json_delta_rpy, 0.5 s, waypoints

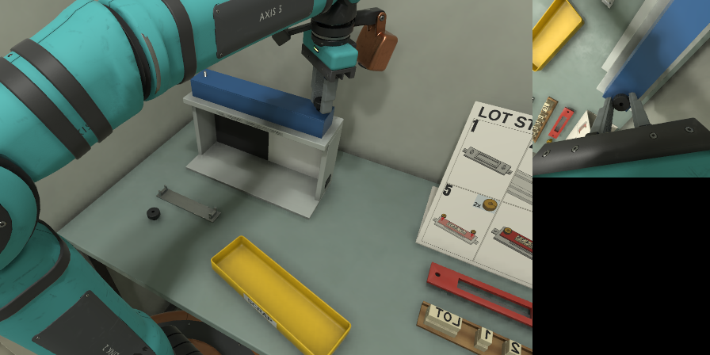R 487 -161 253, 1 0 -100, 75 66 0, 28. Camera -112 -262 627, 68 24 -69, 34 -94 2

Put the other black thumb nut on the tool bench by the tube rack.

{"arm": {"position": {"x": 0.5, "y": 0.7, "z": -0.1}, "rotation": {"roll": -0.3, "pitch": -0.2, "yaw": 3.0}, "grip": 0.19}}
